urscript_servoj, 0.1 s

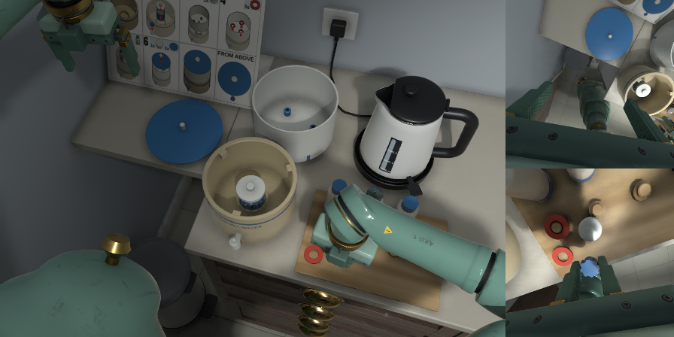R joints 87 64 -95 128 -131 100 -127, 364 -261 67, 0 0 -100, -31 -95 0, 27. L joints 122 23 -97 59 159 -134 87, 560 189 353, 0 0 -100, 0 -100 0, 110. Torso joints 363. Camera 60 -184 919, 49 12 -86, 14 -99 -6
servoj([1.5269, 1.1087, -1.6538, 2.2379, -2.2903, 1.7378, -2.2216]) # right
rq_move(193) # right
servoj([2.1357, 0.3952, -1.6889, 1.0294, 2.7762, -2.3373, 1.5224]) # left
rq_move(0) # left
set_torso([0.363])

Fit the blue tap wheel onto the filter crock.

servoj([1.5846, 1.0274, -1.6218, 2.2592, -2.2562, 1.8163, -2.1964]) # right
rq_move(255) # right
servoj([2.1348, 0.3950, -1.6885, 1.0275, 2.7755, -2.3375, 1.5210]) # left
